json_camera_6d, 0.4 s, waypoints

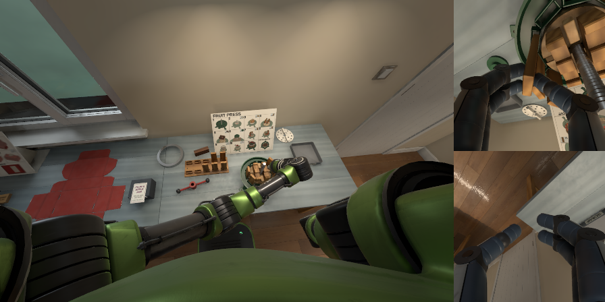R 683 224 606, 10 38 92, -83 -48 29, 19, tips 0 -19 145, 12 18 146, -12 18 146. L 269 117 815, 21 34 92, -86 -39 34, 6, tips 0 11 144, 12 -12 146, -12 -12 146. Base. Head -6 59. Camera 950, 0 -51 -86
{"right": {"position": [0.683, 0.224, 0.606], "rotation": [-0.554, 0.788, -0.267, -0.826, -0.482, 0.291], "gripper": 0.019, "thumb": [0.000, -0.019, 0.145], "index": [0.012, 0.018, 0.146], "middle": [-0.012, 0.018, 0.146]}, "left": {"position": [0.269, 0.117, 0.815], "rotation": [-0.475, 0.855, -0.207, -0.855, -0.394, 0.338], "gripper": 0.006, "thumb": [0.000, 0.011, 0.144], "index": [0.012, -0.012, 0.146], "middle": [-0.012, -0.012, 0.146]}, "base": [0.000, 0.000, 0.000], "head": [-0.101, 1.029]}

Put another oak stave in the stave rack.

{"right": {"position": [0.683, 0.224, 0.606], "rotation": [-0.554, 0.789, -0.267, -0.826, -0.483, 0.290], "gripper": 0.019, "thumb": [0.000, -0.018, 0.145], "index": [0.012, 0.018, 0.146], "middle": [-0.012, 0.017, 0.146]}, "left": {"position": [0.265, 0.078, 0.746], "rotation": [-0.534, 0.822, -0.196, -0.816, -0.442, 0.373], "gripper": 0.000, "thumb": [0.000, -0.008, 0.135], "index": [0.012, 0.004, 0.139], "middle": [-0.012, 0.002, 0.139]}, "base": [0.000, 0.000, 0.000], "head": [-0.101, 1.029]}
